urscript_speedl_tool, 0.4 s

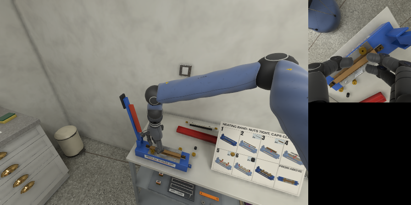R 3 639 512, 0 100 1, -44 -1 90, 28, tips 0 -26 159, 15 24 160, -15 25 160. Camera 768, 0 54 84, 100 0 0

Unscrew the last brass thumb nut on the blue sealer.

speedl(in_tool([0.018, 0.016, 0.107, 0.01, 0.00, 0.27]), a=5)
rq_move(208)
set_thumb([0.000, 0.000, 0.000])
set_index([0.000, 0.000, 0.000])
set_middle([0.000, 0.000, 0.000])
